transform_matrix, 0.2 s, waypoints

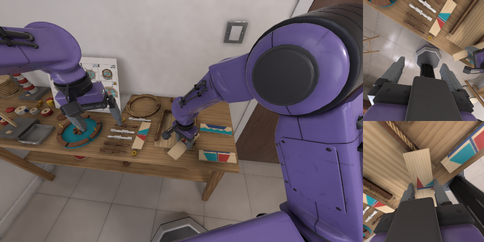R 452 -105 67, 0 0 -100, -80 -60 0, 49. L 447 160 276, 0 0 -100, 0 -100 0, 94. Base. Camera 127 -17 594, 64 -15 -75, -22 -98 0
right matrix: 0.602 -0.798 0.000 0.452 -0.798 -0.602 -0.002 -0.105 0.002 0.001 -1.000 0.067; gripper: 0.049
left matrix: 1.000 0.000 0.000 0.447 0.000 -1.000 0.000 0.160 0.000 0.000 -1.000 0.276; gripper: 0.094
base: 0.000 0.000 0.000

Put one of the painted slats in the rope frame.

right matrix: 0.406 -0.914 0.001 0.454 -0.914 -0.406 0.003 -0.088 -0.002 -0.002 -1.000 0.067; gripper: 0.039
